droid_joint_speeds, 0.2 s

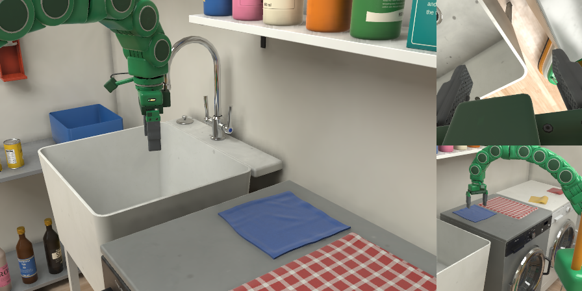R joints -71 14 5 13 -8 29 41, 361 630 492, -1 0 -100, 40 -92 0, 94. Camera 712 -376 889, -17 91 -37, 98 18 -1

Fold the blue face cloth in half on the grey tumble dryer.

[0.20, 0.04, 0.07, -0.05, -0.11, 0.02, -0.61, 0.00]
